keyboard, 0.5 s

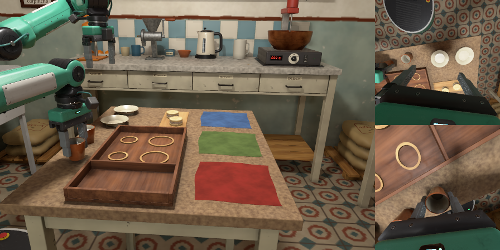R -308 336 743, 0 100 0, -39 0 -92, 53. L -300 141 1037, 0 100 0, 39 0 92, 110. Base. Camera 373, 0 34 94, 100 -1 0

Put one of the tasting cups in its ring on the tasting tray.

R> d35 r45 x4
